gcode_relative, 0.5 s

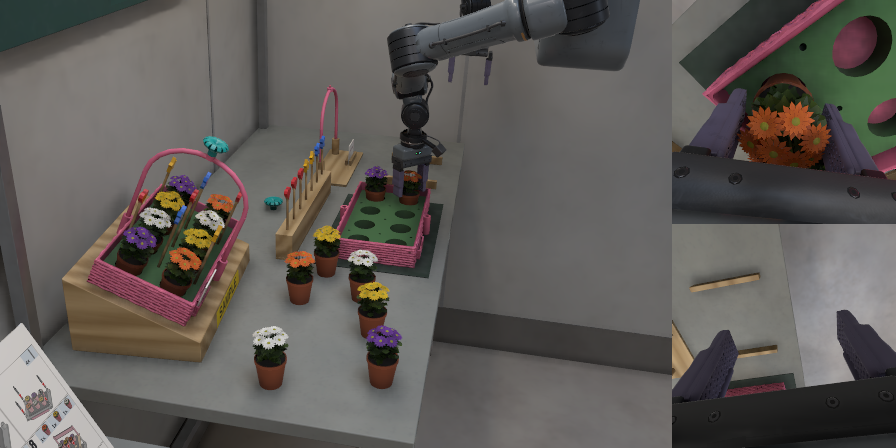R 240 -460 281, 0 0 -100, -100 -1 0, 93. L 354 -76 74, 0 0 -100, 71 71 0, 68. Base. Camera 190 1732 834, 18 -88 -43, -98 -21 3

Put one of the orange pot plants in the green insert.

T2 G91 G1 X0.0 Y0.0 Z0.0 A0.0 B0.0 C0.0 S79.7
